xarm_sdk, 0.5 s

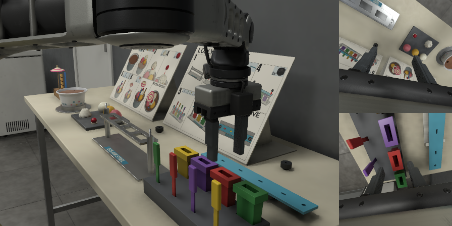R 416 -343 136, 0 1 -100, 100 -6 0, 50. L 444 219 298, 1 0 -100, -23 97 0, 77. Base. Camera 12 -776 374, 53 80 -27, 84 -55 -1
right.set_servo_cartesian([415.9, -342.8, 136.4, -179.8, -0.5, 86.6])
right.set_gripper_position(387)
left.set_servo_cartesian([443.7, 218.6, 298.3, -179.8, 0.3, -166.9])
left.set_gripper_position(595)
base.move(0.0, 0.0, 0.0)

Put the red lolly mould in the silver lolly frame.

right.set_servo_cartesian([415.6, -341.2, 115.5, -180.1, -0.5, 86.9])
left.set_servo_cartesian([409.3, 329.3, 269.4, -179.9, 0.1, -147.3])
left.set_gripper_position(357)
base.move(-0.2, 0.0, 0.0)
